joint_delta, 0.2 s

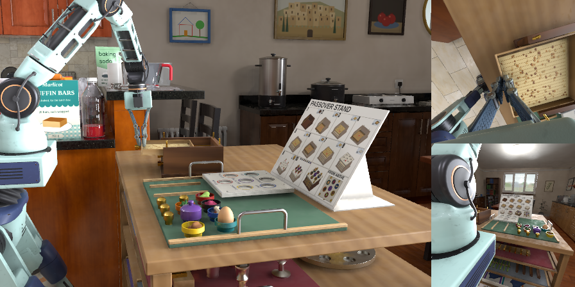R joints -5 36 52 107 -39 53 -10, 373 329 106, 5 0 -100, 100 -7 5, 4. Torso joints 377. Base. Camera 277 -1269 376, 22 96 -17, 97 -23 1

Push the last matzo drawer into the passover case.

R506530481444489520459497 B500500500
